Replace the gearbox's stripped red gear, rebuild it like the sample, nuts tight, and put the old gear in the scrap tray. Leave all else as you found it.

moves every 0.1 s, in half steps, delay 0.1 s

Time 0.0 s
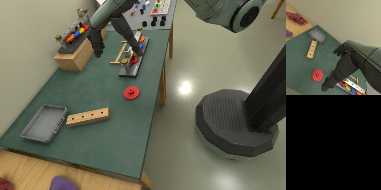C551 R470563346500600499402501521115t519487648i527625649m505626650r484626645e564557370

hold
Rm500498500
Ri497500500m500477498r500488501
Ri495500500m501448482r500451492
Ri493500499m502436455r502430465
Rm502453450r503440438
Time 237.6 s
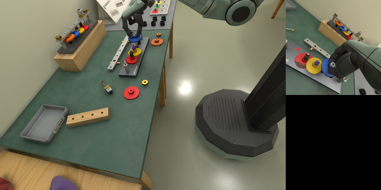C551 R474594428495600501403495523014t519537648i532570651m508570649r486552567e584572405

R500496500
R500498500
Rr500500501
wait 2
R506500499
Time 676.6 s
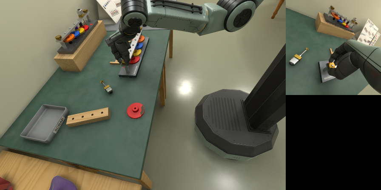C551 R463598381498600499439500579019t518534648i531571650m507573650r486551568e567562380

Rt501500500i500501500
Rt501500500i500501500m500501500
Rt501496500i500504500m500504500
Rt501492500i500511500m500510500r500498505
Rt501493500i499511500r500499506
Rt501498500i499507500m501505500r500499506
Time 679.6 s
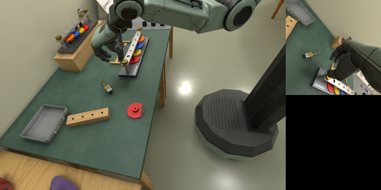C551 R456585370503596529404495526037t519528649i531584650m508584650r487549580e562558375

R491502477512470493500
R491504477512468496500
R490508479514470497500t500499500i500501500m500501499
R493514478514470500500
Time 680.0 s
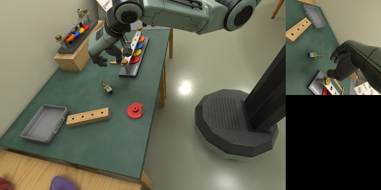C551 R454586366500592539400499502037t519528649i531584650m508584650r487549580e562557373

R491516477514470504500t500498500i500502500m500502500
R491520477515472507500t500498500
R489522476516472508500t500498500i500502500m500502500
R490524479517470506500t500498500i500502500m500502500
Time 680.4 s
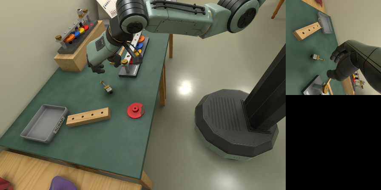C551 R451589362488587549402498480040t519527649i531586650m508586650r487549580e565559373

R490524479516470505500
R491524480515472507500t500497500i500502500m500502500
R493520478515472507500
R491518480515474507500t501497500i500502500m500503500
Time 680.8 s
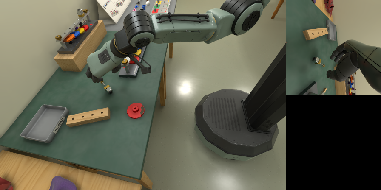C551 R448594357473579555409498458044t519525649i531588650m508588650r487549580e568562373

R492518483513476506500m500502500
R493514488509482504500i500502500
R495508492506490502500t500499500i500501500
R498502496502494501500
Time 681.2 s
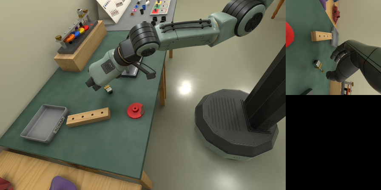C551 R445597353460572557418500443049t520522649i531590650m508590650r487549580e570563373

R500500500
hold
hold
hold
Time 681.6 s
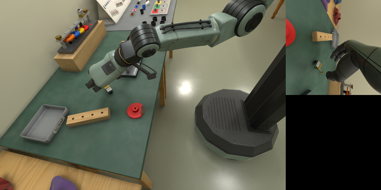C551 R445598353458571557420500441050t520522649i531591650m508590650r487549580e571563373

Rt500496501i499505502m499495498
Rt500486502i496517502m498480486
Rt500475501i494527501m499465463
Rt500472498i493527497m500470451
Rt500479497i493517496m502484458
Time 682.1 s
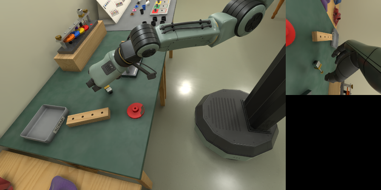C551 R445598353458571557420500441062t519508651i527608652m506568633r487549580e571563373

Rm501497482
Ri497504498m500499493
Rm500500496
Rt500501500i499499500
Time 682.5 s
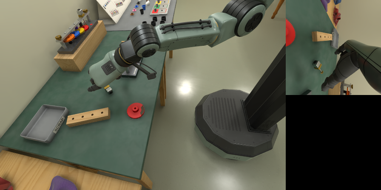C551 R445598353458571557420500441082t519487647i520624649m508552594r487549580e571563373

R500502500
R500506500t500505501i500499500
R497508501t500508502i500496501m500500499r500500499
R496510502t500505501i500501500r500499500
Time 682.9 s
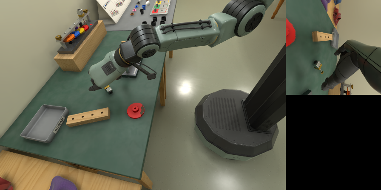C551 R445598353458571556420500441078t520489648i520619650m508552590r487549580e571563373

R496512502t500506500i500501499
R498514503t500505500i500500499
R498514503i500495499m500500501
R499516502t500505500i500497498r500501500
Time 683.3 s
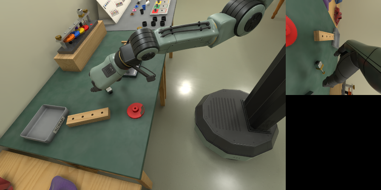C551 R444601353458571557420500441066t520497649i520613652m508552589r487548580e570563373

R498516503t500507500
R499516504t500510500i500497499
R499514502t500511500i500493500
R499512502t500510500i500490500
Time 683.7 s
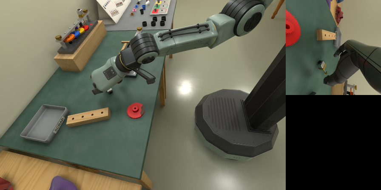C551 R444605354458571557420500441057t520505649i520609650m508552590r487549580e570563374

R498512503t500510500i500489500
R497514505t500509500i500489500
R498514503t500509500i500489500
R499512504t500502500i500496500m500500499r500500499
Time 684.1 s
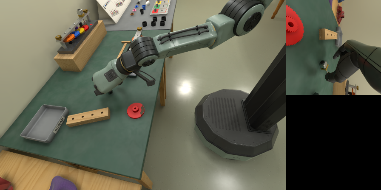C551 R443608354458571557420500441038t520517649i520596650m508552590r487549580e570563374

R501510503t501511498i501488498m500500496r500500497
R499506502t500499500i500498500m500500499r500499500
Rt499502500i499498500m500500501r500500501
Rt500502500i500498500m500500502
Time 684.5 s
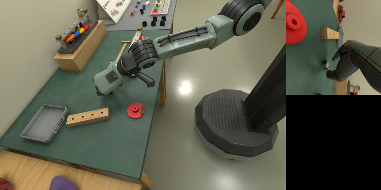C551 R443610355458571557420500441024t520526648i521585649m508552587r487548578e570563374

Rt501515497i502486497m500500498r500501497
Rt500501500i499500500m500500501r500500501
Rt500498501i499503501r500500501
R500504500
